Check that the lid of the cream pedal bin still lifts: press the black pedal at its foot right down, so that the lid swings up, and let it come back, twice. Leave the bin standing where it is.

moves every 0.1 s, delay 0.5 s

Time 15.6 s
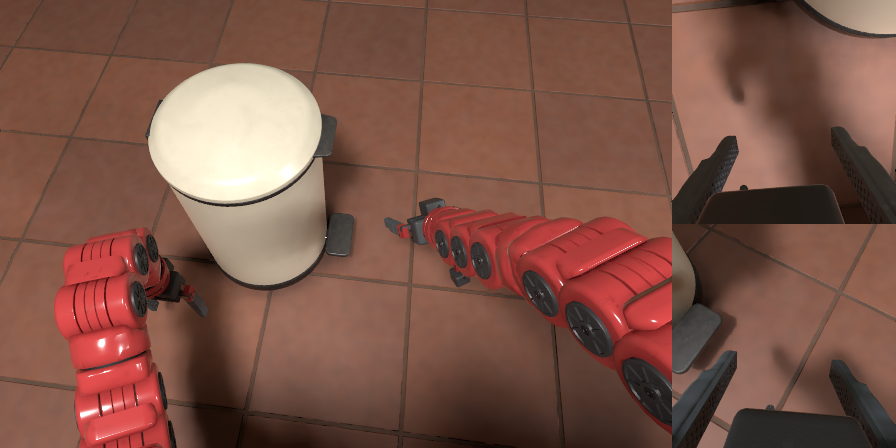C562 R531690356482580558595500530080e552595289 L426703314500600500599500488080e437641268

hold
hold
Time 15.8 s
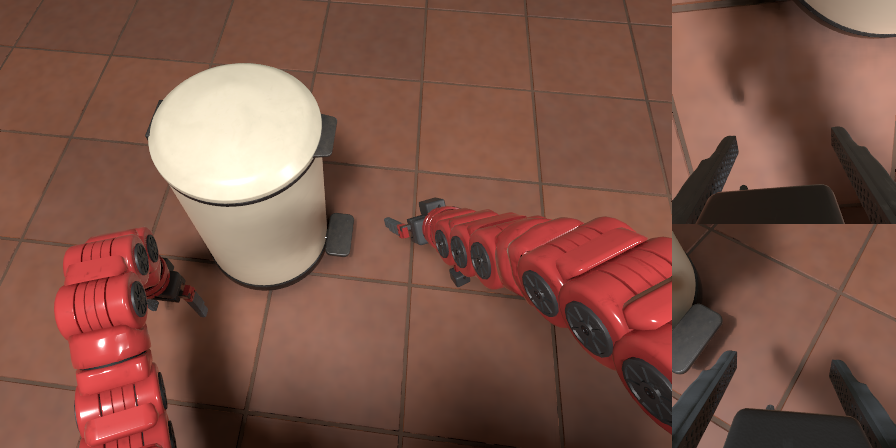C562 R531690356482580558595500530080e552595289 L426703314500600500599500488080e437641268

done
